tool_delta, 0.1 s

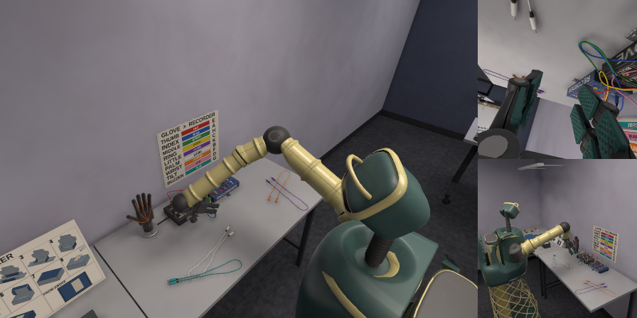R -115 993 997, 46 65 60, -80 0 61, 50. Base. Camera 1152, 2 58 82, 100 -3 0

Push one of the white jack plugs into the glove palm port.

R526467526494483494500 B500500500
